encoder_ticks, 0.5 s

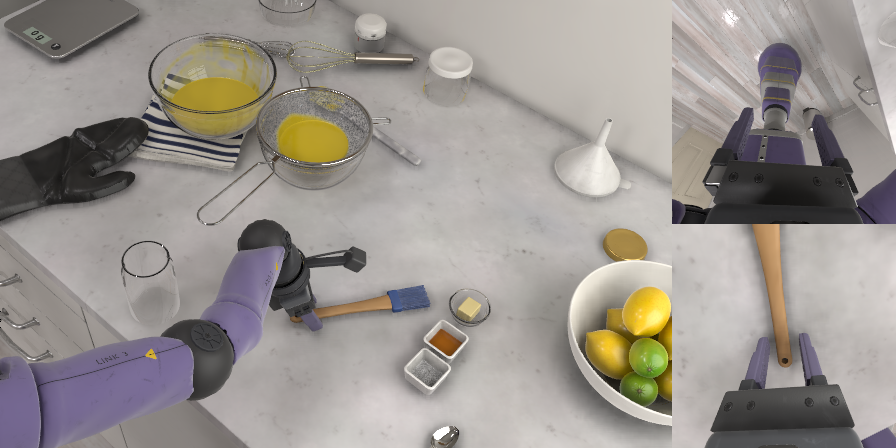R joints 44 56 -42 50 46 -70 74, 359 -495 17, 5 -37 -93, -99 -14 0, 34. L joints 91 13 -63 109 97 -115 97, 278 -8 264, 0 0 -100, 0 -100 0, 68. Torso joints 459. Camera -282 -427 946, 65 -9 -75, -8 -100 6
2548,2683,1569,2616,2573,1252,2886,34,3085,2199,1327,3283,3156,736,3147,68,459

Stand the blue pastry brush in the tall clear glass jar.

2548,2677,1568,2605,2570,1259,2883,0,3085,2198,1326,3282,3156,736,3147,68,459
